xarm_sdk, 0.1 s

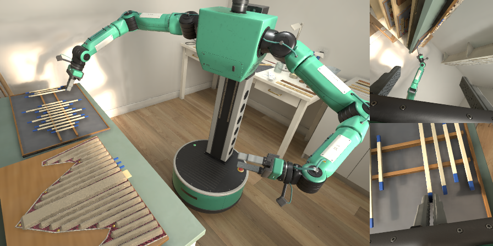R 590 -691 41, 48 -14 -86, -28 -96 0, 7. L 566 335 127, 26 -96 -8, 57 8 82, 110. Base. Camera 1116 455 628, -69 -45 -57, -59 80 8
right.set_servo_cartesian([590.0, -690.7, 41.0, -180.0, -30.1, -16.4])
right.set_gripper_position(53)
left.set_servo_cartesian([565.8, 335.3, 127.2, 95.8, 34.4, 18.2])
left.set_gripper_position(850)
base.move(0.0, 0.0, 0.0)

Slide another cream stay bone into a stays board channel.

right.set_servo_cartesian([589.9, -665.8, 74.7, -179.9, -30.1, -15.9])
right.set_gripper_position(0)
left.set_servo_cartesian([565.5, 335.5, 127.3, 95.7, 34.4, 18.1])
